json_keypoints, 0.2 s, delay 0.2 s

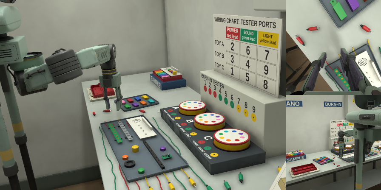R 553 8 67, 0 1 -100, 88 -48 0, 42. Base. Camera 420 -1267 522, 20 93 -31, 97 -24 -9
{"arm": {"points": [552.7, 6.9, 186.6, 525.9, 22.6, 66.7, 579.8, -7.1, 66.6]}, "base": [0.0, 0.0, 0.000]}

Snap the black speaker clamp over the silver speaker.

{"arm": {"points": [548.4, -121.1, 186.7, 523.6, -103.3, 66.7, 573.0, -140.0, 66.8]}}
